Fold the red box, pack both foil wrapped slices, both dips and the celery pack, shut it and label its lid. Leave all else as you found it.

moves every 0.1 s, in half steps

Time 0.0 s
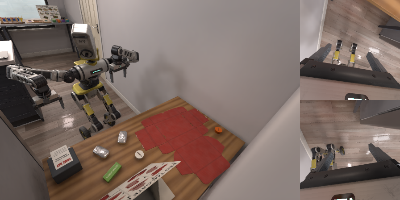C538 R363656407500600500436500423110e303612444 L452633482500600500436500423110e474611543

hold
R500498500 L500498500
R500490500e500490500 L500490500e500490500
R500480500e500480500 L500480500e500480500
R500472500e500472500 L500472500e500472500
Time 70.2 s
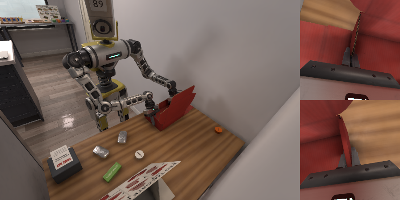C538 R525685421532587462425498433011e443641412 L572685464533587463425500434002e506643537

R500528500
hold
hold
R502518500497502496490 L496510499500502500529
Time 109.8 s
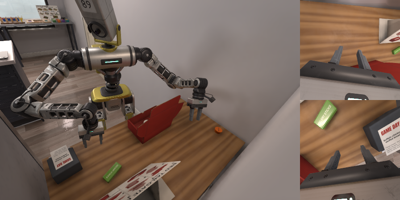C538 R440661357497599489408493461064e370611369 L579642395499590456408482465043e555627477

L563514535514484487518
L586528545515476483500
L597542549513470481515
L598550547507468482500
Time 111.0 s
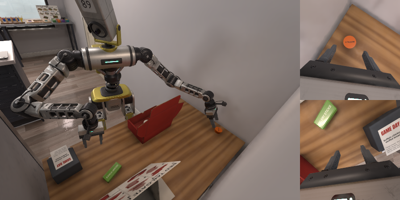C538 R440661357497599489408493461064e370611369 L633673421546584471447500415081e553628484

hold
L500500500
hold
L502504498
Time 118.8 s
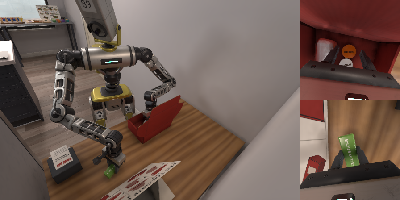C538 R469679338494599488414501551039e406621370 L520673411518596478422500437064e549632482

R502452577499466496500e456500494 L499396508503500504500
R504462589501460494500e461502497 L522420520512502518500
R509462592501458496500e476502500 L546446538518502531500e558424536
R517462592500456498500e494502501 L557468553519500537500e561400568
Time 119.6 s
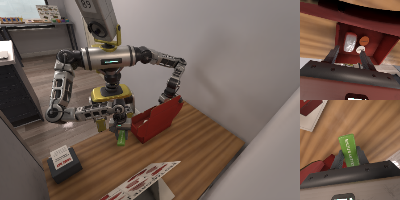C538 R476664373506599487400506496039e401622370 L536657428484599494425484436064e565601500

R523484547500476500500 L525510536502500510500e523356512
R521490537500480500500 L519508527499500506500e519338482
R520492529500484500500 L518508523497498505500e504374477
R520492529500484500500 L518508523497498505500e495416485
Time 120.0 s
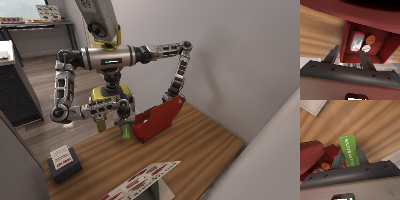C538 R480661381508599488402505481039e407621371 L541659435479598494426480436064e568571499

R520490531500484500500 L520508523497498505500e492442491
R525488534500480502500 L523508524497498505500e490458502
R542488551501470504500 L527510526490496502500e486460511
R559488566501460504500 L529508523486498501500
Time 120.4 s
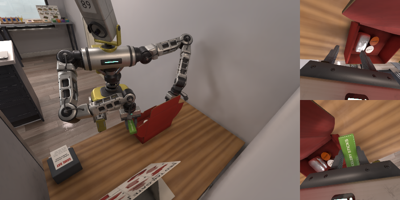C538 R488659391508599490408504462039e415620372 L546661440477597488428474435064e565559499

R568494571501456506500 L519504515492498499500
R567500563501458506500
R555502547501468506500
R541504533503478504500
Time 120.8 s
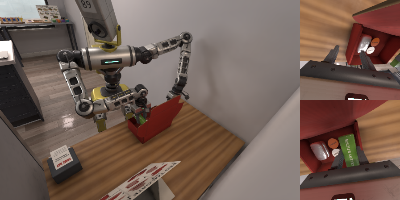C538 R502659403505600493422500437039e432617378 L548661441477596485428473435064e564557499

R521502516502488502500
hold
hold
hold
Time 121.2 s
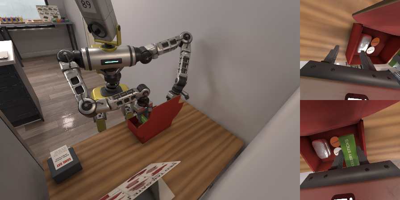C538 R503659404505600494424500435039e435617380 L548661441477596485428473436064e564557499

R500530500
R500560498e491516506
R500570498
R500570500
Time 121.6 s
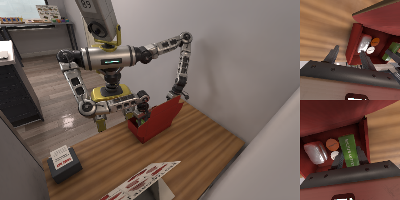C538 R503672404505600494424500435039e433620381 L548661441477596485428473436064e564557499

R500572500
R502568500
R502552500
R500534500
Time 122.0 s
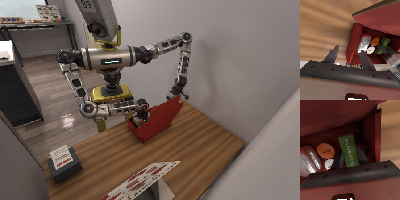C538 R503685404505600494424500435039e432625385 L548661441477596485428473435064e564557499

R500518500
R500508500
hold
R500502500500500500514
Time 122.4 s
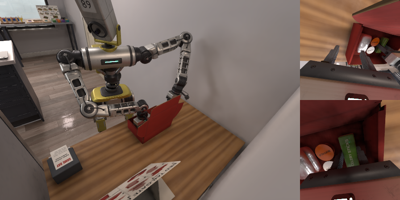C538 R503686404506600493424500435039e432626385 L548661441477596485428473436064e564557499

hold
hold
hold
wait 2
R500452502 L512476498485500497500
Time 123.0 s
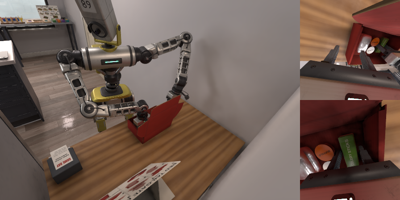C538 R503687404506600493424500435053e432626386 L548661441477596485428473436064e564557499

R500406502e509466474 L528454497470500493500
R498390500 L536448497468496492500
R498396498500500500500 L538458497473492495500
R492428489495498493500 L524476500483494497500
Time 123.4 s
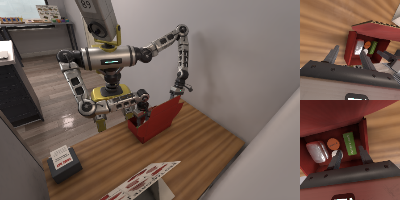C538 R503665404506600493424500435053e434619380 L555651441483592464429463440064e556548508

R488462480491498485500 L508492501
R489486484494498489500
L500500498500500500500
hold
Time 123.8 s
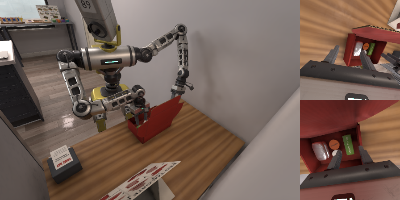C538 R501660401514598489425503434053e430618377 L556650441484591461429462441064e555547510

R502500502500500500500
R500500500
hold
B498500504
